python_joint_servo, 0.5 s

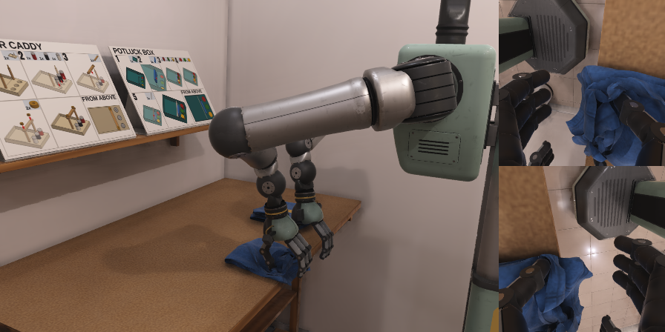R joints 77 25 -109 106 -65 -6 -12, 365 -65 831, -20 10 -97, -98 -2 20, 73, tips 0 -47 145, 23 44 147, 0 44 147, -23 44 146. L joints 75 27 -105 105 -69 -6 -15, 378 74 835, -20 -10 -97, 98 -3 -20, 73, tips 0 46 145, 23 -44 147, 0 -44 147, -23 -44 147. Torso joints 808. Base. Camera -44 1119 1363, 45 -86 -22, -88 -47 4
right.servo_j([1.342, 0.439, -1.908, 1.855, -1.138, -0.106, -0.203])
right.gripper.move(0.073)
right.move_thumb(0.000, -0.047, 0.145)
right.move_index(0.023, 0.044, 0.147)
right.move_middle(0.000, 0.044, 0.147)
right.move_ring(-0.023, 0.044, 0.146)
left.servo_j([1.305, 0.471, -1.833, 1.824, -1.202, -0.102, -0.267])
left.gripper.move(0.073)
left.move_thumb(0.000, 0.046, 0.145)
left.move_index(0.023, -0.044, 0.147)
left.move_middle(0.000, -0.044, 0.147)
left.move_ring(-0.023, -0.044, 0.147)
torso.move(0.808)
base.move(0.000, 0.000, 0.000)

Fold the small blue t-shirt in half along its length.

right.servo_j([1.342, 0.441, -1.909, 1.854, -1.139, -0.101, -0.204])
right.gripper.move(0.072)
right.move_thumb(0.000, -0.045, 0.144)
left.servo_j([1.303, 0.468, -1.833, 1.827, -1.203, -0.106, -0.260])
left.gripper.move(0.071)
left.move_thumb(0.000, 0.045, 0.145)
left.move_index(0.023, -0.043, 0.147)
left.move_middle(0.000, -0.043, 0.147)
left.move_ring(-0.023, -0.043, 0.147)
